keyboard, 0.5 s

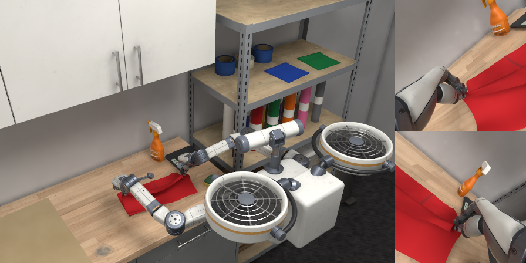R -74 1333 1653, -10 98 15, -56 -18 81, 0, tips 14 37 125, 24 47 125, 6 48 126, -10 43 56, -22 42 51. L -340 1330 1505, -10 97 20, 49 22 -84, 0, tips 14 -39 126, 24 -48 125, 6 -48 126, -10 -43 56, -22 -42 51. Camera 2326, 0 55 83, 100 0 0

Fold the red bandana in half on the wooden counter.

R> a23 f47 w42 i3 e3 j2 L> a23 f47 w44 i4 q1 j2
